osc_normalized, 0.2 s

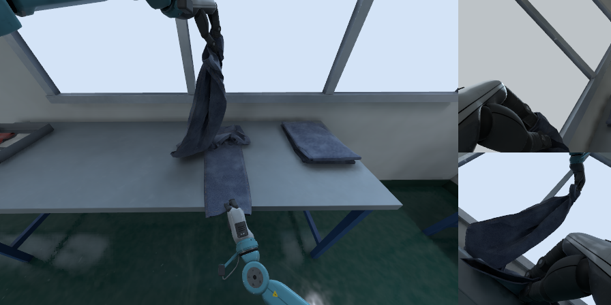R 473 2 18, 83 25 -50, 49 11 87, 0, tips 15 39 126, 24 51 126, 4 50 126. L 709 39 491, 41 -29 -87, -71 50 -50, 0, tips 17 -39 125, 21 -53 126, 6 -47 126. Base. Head 0 40. Camera 167 0 537, 77 0 -64, 0 -100 0

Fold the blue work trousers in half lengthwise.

[0.046, -0.040, 0.168, 0.000, 0.042, 0.056, 1.00, 0.000, 0.000, 0.000, 0.000, 0.000, 0.000, 0.000, 0.000, 0.000, 0.000, 0.000, 0.000, 0.000, 0.000, 0.000, 1.00, 0.000, 0.000, 0.000, 0.000, 0.000, 0.000, 0.000, 0.000, 0.000, 0.000, 0.000, 0.000, 0.000, 0.000]
